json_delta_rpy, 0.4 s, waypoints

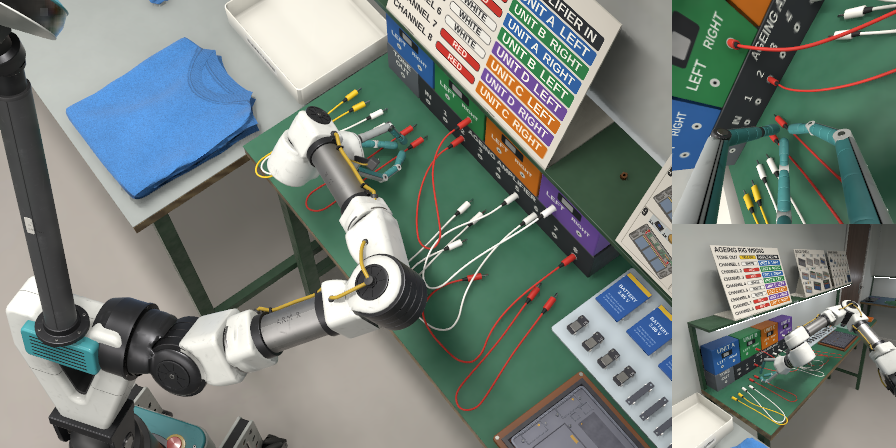R 679 -397 36, 63 -44 -64, -52 37 -77, 14, tips 0 -14 199, 12 7 199, -11 7 200. Base. Camera -341 -786 1829, 41 22 -89, 33 -94 -9

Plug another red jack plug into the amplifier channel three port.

{"arm": {"position": {"x": 23.4, "y": -16.7, "z": -26.1}, "rotation": {"roll": 0.0, "pitch": -0.2, "yaw": 0.1}, "thumb": {"thumb_x": 0.0, "thumb_y": 0.1, "thumb_z": 0.0}, "index": {"index_x": 0.1, "index_y": 0.0, "index_z": 0.0}, "middle": {"middle_x": -0.1, "middle_y": 0.0, "middle_z": 0.0}}, "base": {"forward": 0.0, "left": -0.1, "turn_left": 0.0}}
